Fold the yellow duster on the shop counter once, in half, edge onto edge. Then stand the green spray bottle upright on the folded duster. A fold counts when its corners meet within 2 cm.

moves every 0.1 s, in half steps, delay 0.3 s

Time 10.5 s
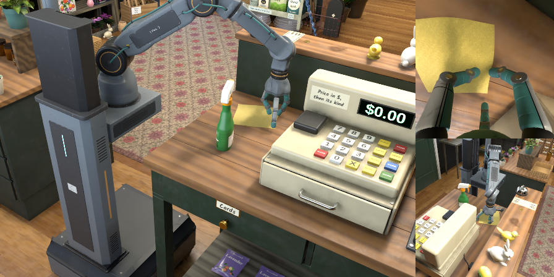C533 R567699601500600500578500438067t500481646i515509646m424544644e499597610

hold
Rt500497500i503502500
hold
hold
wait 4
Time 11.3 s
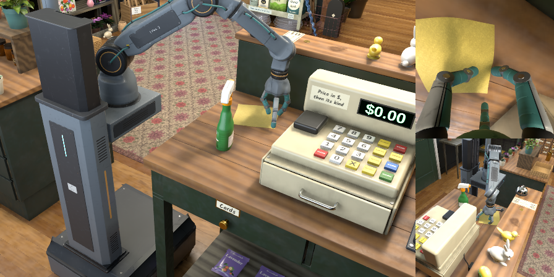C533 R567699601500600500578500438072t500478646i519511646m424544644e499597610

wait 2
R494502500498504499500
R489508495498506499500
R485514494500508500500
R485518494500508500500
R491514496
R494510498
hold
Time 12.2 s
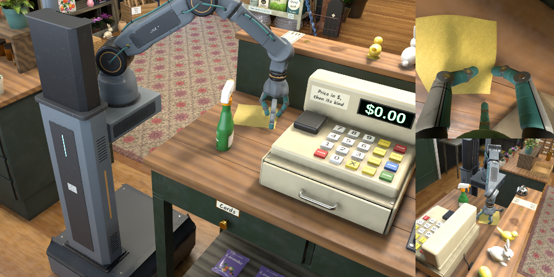C533 R566701600500600500576500435072t500478646i519511646m424544644e499597610

R498504499
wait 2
Rt500510501i493496501
hold
Rt500511500i493496501
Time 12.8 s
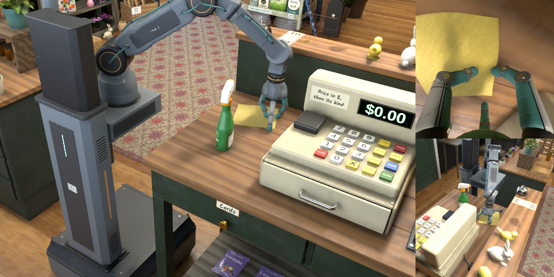C533 R565702600500600500575500434072t500478646i519511646m424544644e499597610

Rt500510498i492495499
R497504501t500507499i492495499
hold
hold
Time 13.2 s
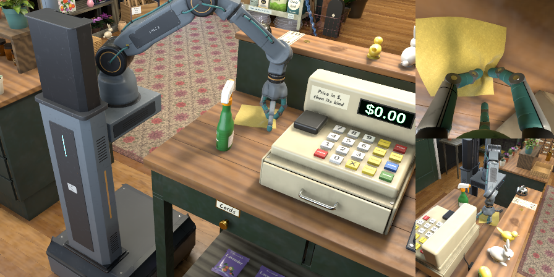C533 R565702600500600500575500434060t500488647i512507647m424544644e499597610

hold
hold
hold
R496494500
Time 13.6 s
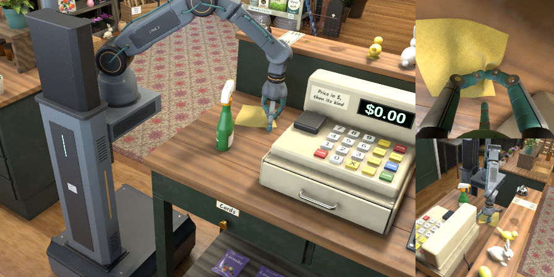C533 R565702600500600500575500434052t500493646i506504646m424544644e499597610

R493484501
R488470504500502500500
R482458506
R469456511500504500500t500501499
R455462514500504500500
R445472518500506500500
R440484519500506500500
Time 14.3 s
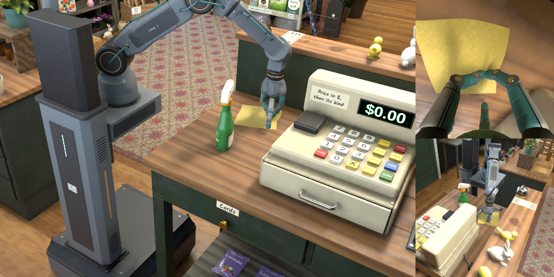C533 R563698600500600500574500433052t500493646i507504647m424544644e497594610

R438498520500506500500
R440512519499506502500
R447524517
R458530513502504501500
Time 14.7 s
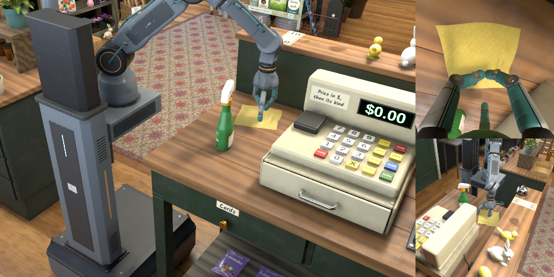C533 R555693603500600500572500431053t500493646i507504647m424544644e490587612

R468528509500504500500
R478522506
R487514505500502500500
hold
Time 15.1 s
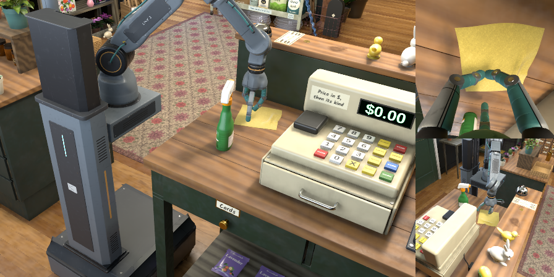C533 R547696605500600500571500429053t500493646i507504647m424544644e487583613

hold
hold
Rt500489500i507504499
Rt500488500i507504499
